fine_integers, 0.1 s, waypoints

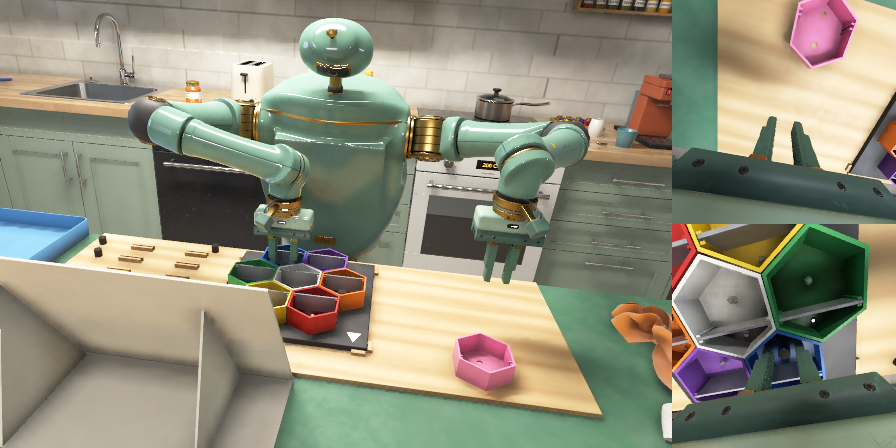R 454 -46 41, 0 0 -100, 2 -100 0, 29. L 525 359 116, 0 0 -100, 0 -100 0, 22. Base. Camera 1271 144 531, -90 -9 -42, -13 99 6
45401,-4579,4140,31381,253,15,2881,52530,35885,11590,-31395,-54,7,2197,0,0,0

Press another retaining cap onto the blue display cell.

45392,-4575,4198,31386,228,13,3204,52504,35877,11575,-31414,-50,53,2197,-29,9,0
